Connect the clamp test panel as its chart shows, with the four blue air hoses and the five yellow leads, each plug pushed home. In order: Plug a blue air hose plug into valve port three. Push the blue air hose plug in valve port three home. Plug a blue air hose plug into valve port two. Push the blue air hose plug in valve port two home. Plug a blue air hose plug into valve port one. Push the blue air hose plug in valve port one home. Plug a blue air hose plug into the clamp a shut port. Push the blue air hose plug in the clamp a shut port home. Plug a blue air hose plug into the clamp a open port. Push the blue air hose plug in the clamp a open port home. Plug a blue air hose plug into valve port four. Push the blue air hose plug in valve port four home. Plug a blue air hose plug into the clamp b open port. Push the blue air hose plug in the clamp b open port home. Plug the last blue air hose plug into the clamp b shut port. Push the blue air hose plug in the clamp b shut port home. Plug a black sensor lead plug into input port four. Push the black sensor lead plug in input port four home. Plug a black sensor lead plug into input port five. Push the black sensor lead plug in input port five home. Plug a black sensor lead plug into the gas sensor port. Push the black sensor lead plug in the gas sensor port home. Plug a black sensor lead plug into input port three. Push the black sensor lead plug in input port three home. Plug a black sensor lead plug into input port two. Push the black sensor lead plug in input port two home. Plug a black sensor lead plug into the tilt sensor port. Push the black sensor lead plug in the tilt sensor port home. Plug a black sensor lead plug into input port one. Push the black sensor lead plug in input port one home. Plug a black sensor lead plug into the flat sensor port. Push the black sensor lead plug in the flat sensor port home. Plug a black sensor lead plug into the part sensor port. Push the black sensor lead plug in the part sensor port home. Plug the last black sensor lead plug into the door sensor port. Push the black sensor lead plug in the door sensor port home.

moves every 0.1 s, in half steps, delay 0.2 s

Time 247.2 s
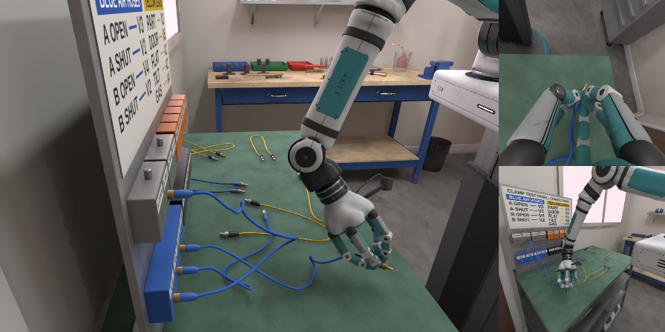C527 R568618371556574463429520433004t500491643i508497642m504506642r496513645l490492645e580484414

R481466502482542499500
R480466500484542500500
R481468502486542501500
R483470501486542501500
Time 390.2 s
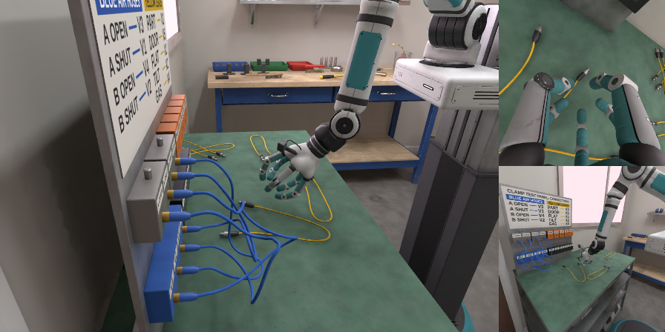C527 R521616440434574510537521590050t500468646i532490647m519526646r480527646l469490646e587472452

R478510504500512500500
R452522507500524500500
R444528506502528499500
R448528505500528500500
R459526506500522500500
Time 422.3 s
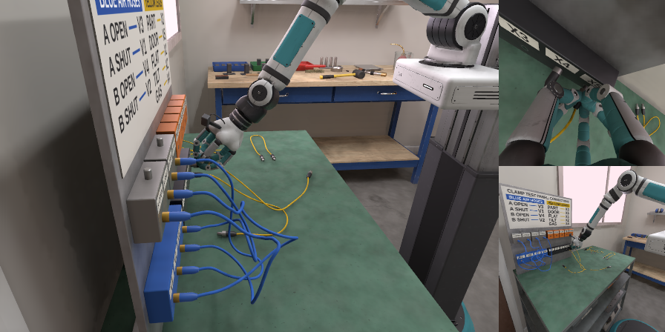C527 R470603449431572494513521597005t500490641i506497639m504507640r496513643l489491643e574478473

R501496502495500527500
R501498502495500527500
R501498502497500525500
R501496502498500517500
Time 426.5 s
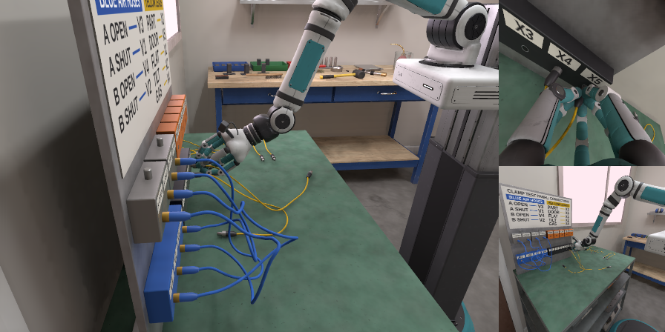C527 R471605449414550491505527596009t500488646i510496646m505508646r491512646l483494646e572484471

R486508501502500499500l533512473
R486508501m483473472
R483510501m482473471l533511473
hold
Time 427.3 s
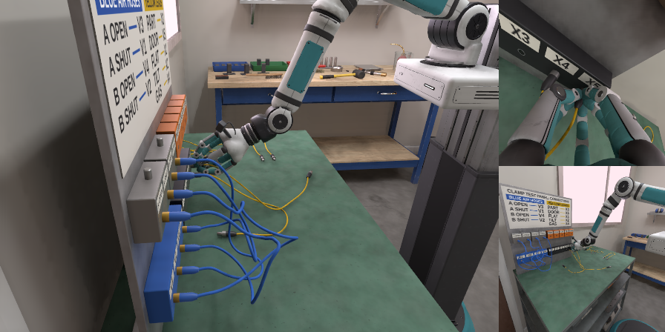C527 R469604449413549491505527596006t500489645i509497646m504508645r492512645l484494645e571486471

hold
R491512502
R494508502
R497506502
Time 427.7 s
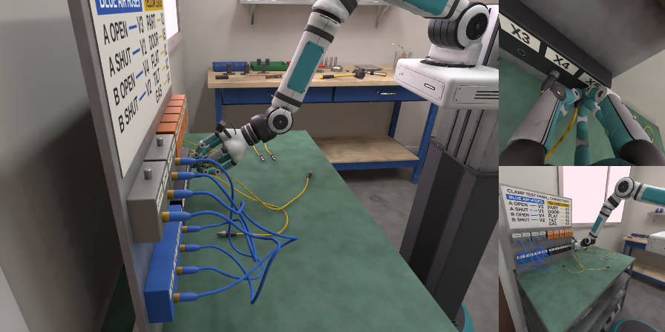C527 R469605449413548491504527596006t500489645i509497646m504508645r492512645l484494645e571486471

R498502501
R501502502
Rt500518489i473509479m485478480r516477481l526509482
Rt500506497i490503494m495492494r506491495l510503495
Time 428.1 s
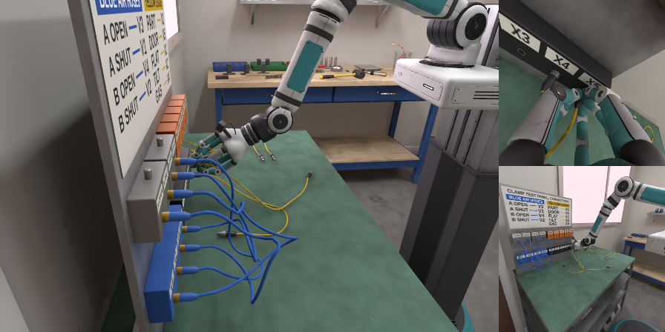C527 R469604449413549491505527596006t500489645i509497646m504508645r492512645l484494645e571485471

Rt500499500i501500500m500501500r499500500l500500501
Rl499500500
Rm500500499r500500499
Rt500500499i501499500m500500499r500500499l500500499
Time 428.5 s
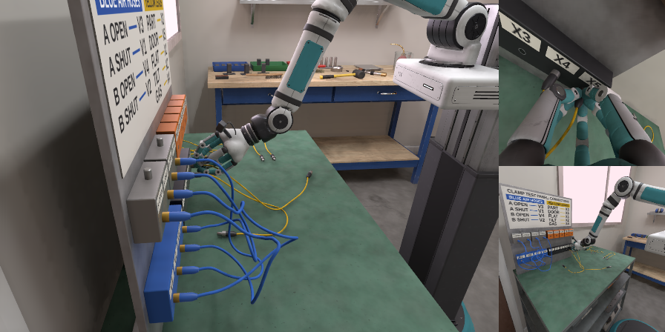C527 R469605449413549491505527596010t500487646i510497646m505510646r491513647l483494647e571485471

Rt500497499i503499500m501502499r499501499l498499499
Rt500493500i508497500m505506499r497504499l495498499
Rt500492501i511496500m507508500r495505500l494498500
Ri512496501m506506501r496503501l496499501
R504496502t500496501i507498501m504504502r497502501l497500501
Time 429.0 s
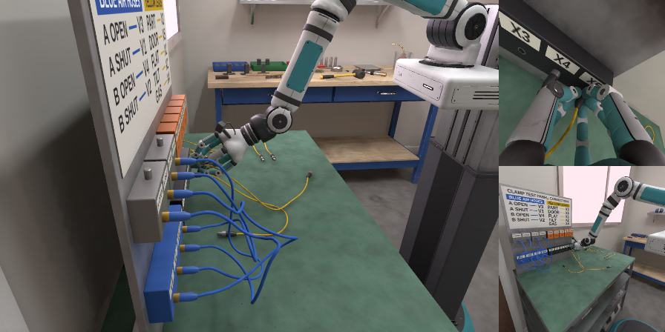C527 R469605449414550491505526596015t500484645i513496646m507512645r490515645l481493646e571485471

R511494501t500495501i505499501m504505501r497504501l495499501
R517492502t500495501i505499501m504505501
R512494503i503499500l497499500
R505496503t500498500l499500500
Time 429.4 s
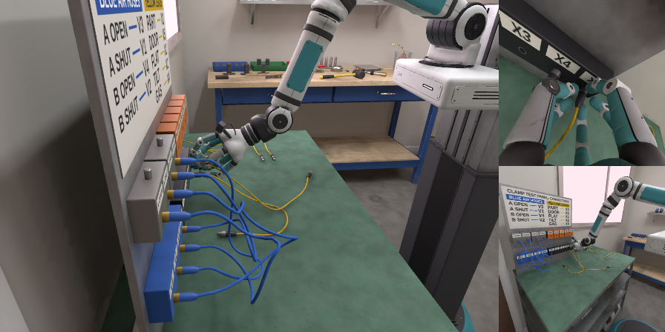C527 R470605449414550491505526596030t500477646i523493646m513518646r486519646l476492646e572485471

Rl501501500
hold
R507496502t500498500i501499500m501501500r499501500l500499500
R521484504t500495500i505498500m503504500r497504500l496498500
R539470505t500494500r496505500l495498500
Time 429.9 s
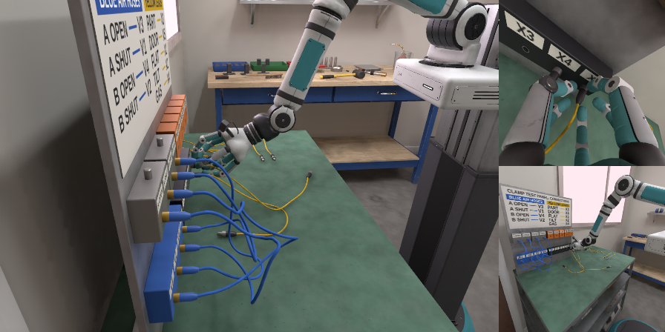C527 R471604449414550491505526596038t500473646i526492646m516522647r484522647l473492647e572484471

R564470498499500498500i505499500r497504500
R583482486500500497500
R584500467501502492500m501501500
R577514452500504487500
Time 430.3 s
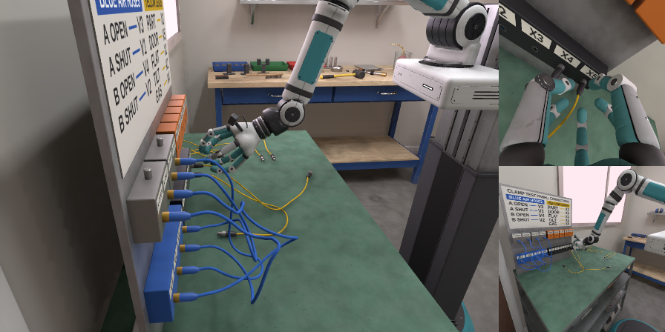C527 R479600449414550491505527596048t500468647i530490646m518526647r481526647l470490647e576477470

R569524439500506484500
R561528432502506483500
R553530428501506482500
R545530424500506480500
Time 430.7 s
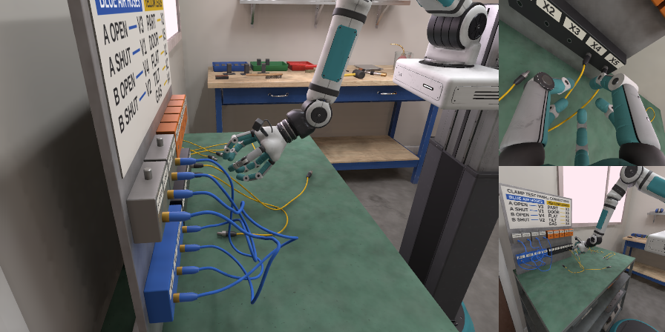C527 R496603439418557493510526596050t500467647i532490646m519526647r481527647l469490647e582472462

R537532420501506482500
R528534419501506482500
R519532424500504484500
R512524435500502490500
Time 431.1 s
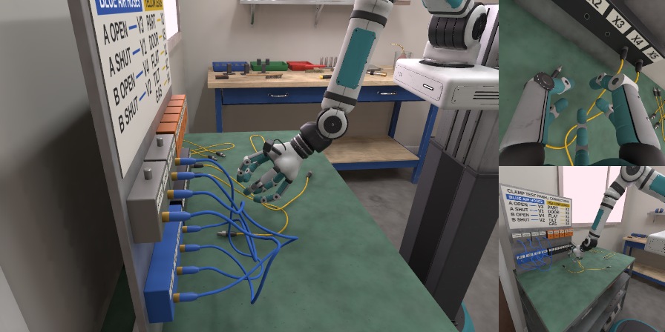C527 R506610423427568497518523596050t500467647i532490646m519527647r481527647l469490647e587475450

R509514460499502496500
hold
R503496500499500498500
hold
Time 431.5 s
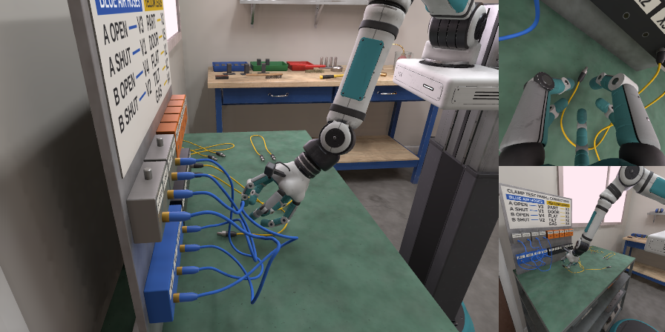C527 R509616409432574500522521595050t500467647i532490646m519527647r481527647l469490647e589481443

hold
hold
hold
R472512504
R444526503
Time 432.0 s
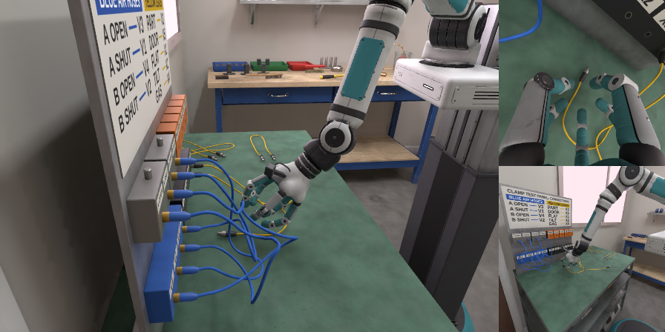C527 R509616408433574499522521595050t500467647i532490646m519527647r481527647l469490647e589481443

R437534504500502500500
R444528503
R457526503
R468524505
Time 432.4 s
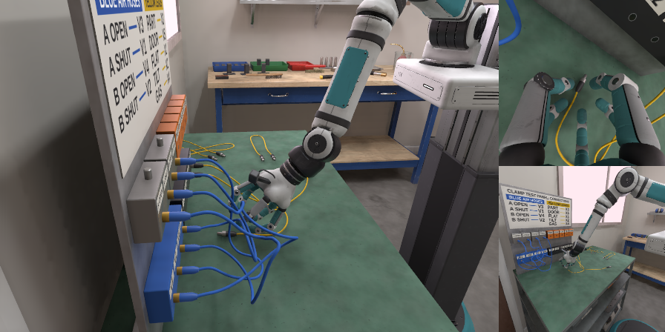C527 R500621409433574500523521595050t500467647i532490646m519527647r481527647l469490647e585489444

R479522506
R488518504t500502500i499500500m499498500r501498500l502501500
R494512502t500505500i495501500m496495500r503495500l505502500
R500508503t500508500i492502500m495493500r505493500l508503500
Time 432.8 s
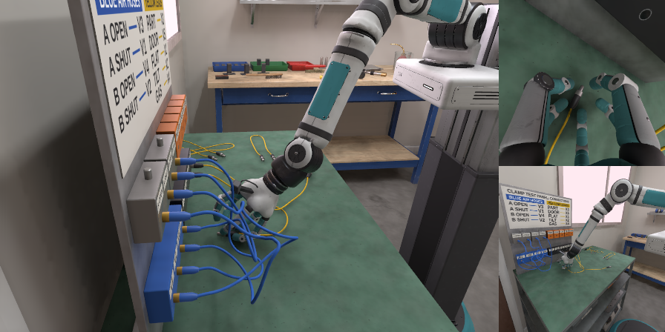C527 R492627409433574500523521595050t500467647i532490646m519527647r481527647l469490647e581497445

R501508504t500510500i490503500m493491499r506492500l510504500
R501508504t500511500i489504500m493490499r506491500l510504500
Rt500512500i489504500m493490500r506490500l511505500
R502504503i491503500m495494500r499499500l500501500
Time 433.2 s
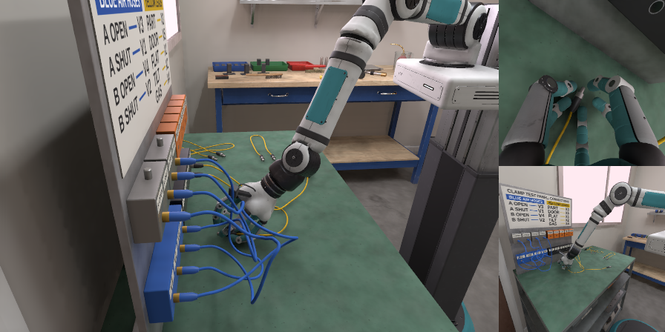C527 R491630409433574500523521595034t500475647i525492647m515521647r486521646l476491646e580500445

Rt500503497i493502495m496494495r503493495l507504495
Rt500509491i484505486m490486486r509483486l517509486
Rt500517485i475508477m485479477r516474477l528513477
R501492502t500517487i477508480m486481480r515473477l527514477
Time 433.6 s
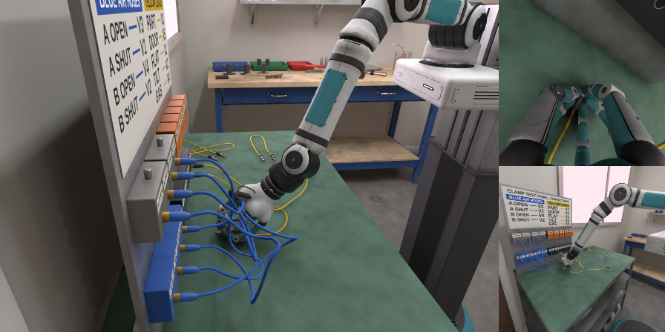C527 R491631409433574500523521595016t500486647i516495647m509512647r491517647l483492647e580501445

R504478502t500515490i479508484m487482483l526515479
R507460502r513475479
R513436500
R516424500t500512492i481506486m489484486r512477482l523515481
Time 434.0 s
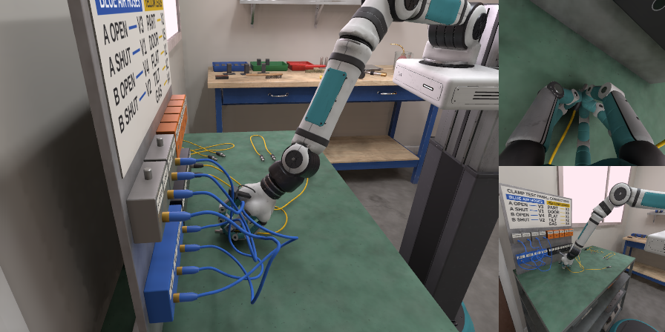C527 R491629409433574500523521595004t500491640i508497640m504506639r496513642l489491642e580499445

R513448500t500508495i486505490m491487490r509481486l518513486
Rt500505497i491503494m494491494r506485490l514511490
R501498502t500501499i495502497m497496497r503489494l509509494
Rt500498501i501500500m501500500r499493497l504507497
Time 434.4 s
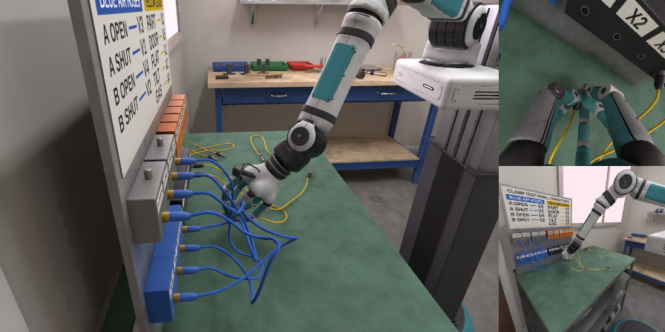C527 R493617409433574500523521595005t500491641i508497640m504507640r496513643l489491643e583488446

Rt500497502i502500502m502502502r498495499l502506499
Rt500499501i501501501m501501501r499493498l503507498
Rt500501500i497502499m499498500r501491497l506507497
Rt500503499i495502497m497496498r503489495l509508495
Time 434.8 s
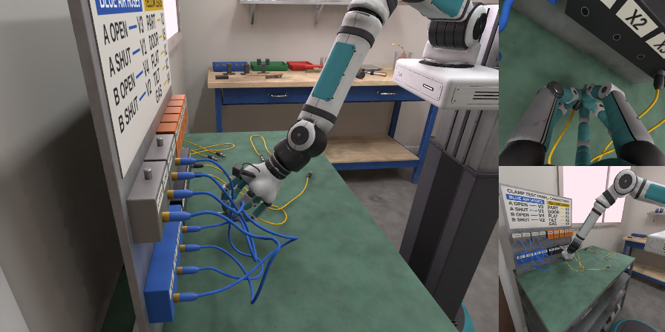C527 R493617409433574500523521595009t500488643i511496642m506508641r495515644l487491644e583488446

Rt500504498i494502496m496495497r504488494l510508494
Rt500505498i493503496m496494496r504487493l511509493
Rt500505497i492503495m495494495r505486492l512509492
Rt500506497i491504495m495493495l513510492
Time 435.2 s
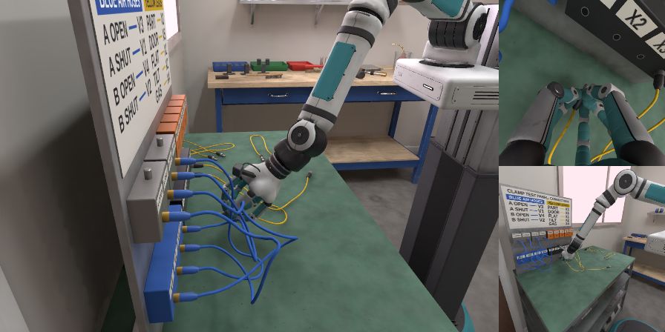C527 R493617409433574500523521595008t500488643i510496642m505507642r495514644l487491645e583488446

Rt500506496i490504494m494492494r506485491l514510490
Rt500507496i489504494m494491494r506484490l515510490
Rt500508496i488504493m493490493r507483490l516511489
Rt500508495i487505492m493490492r508482489l517511488
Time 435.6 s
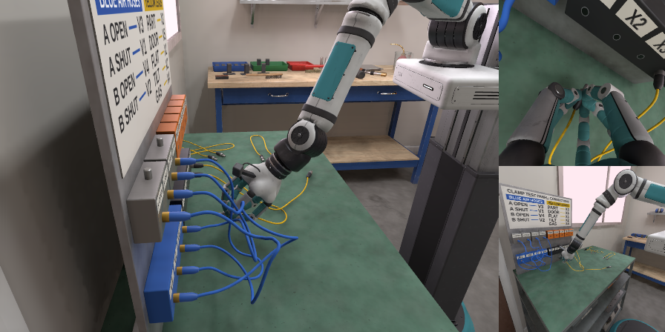C527 R493617409433574500523521595006t500490643i509496642m505507642r495514644l488491644e583488446

Rt500509494i486505490m492489490r508481487l518512487
Rt500510493i485505489m491487489r509480486l519512486
R502496503t500507495i488504492m493490492r507483489l516511489
R507476505503498500500t500507496m494490493
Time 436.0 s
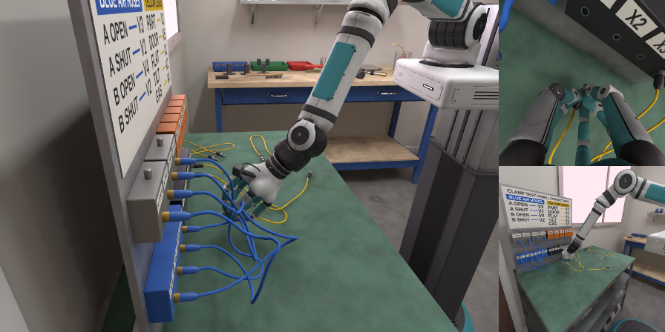C527 R493617409433574500523521595005t500490643i509497642m504506642r496514644l489491644e583488446

R509448508504496502500t500508496m493490492r508482489
R512424509504494502500t500507496m493490493r507483489
R514410512506494501500t500504498i494503496m497495496r504487493l510509493
R515402513508492501500t500499500i499501500m500499500r500492497l505507497
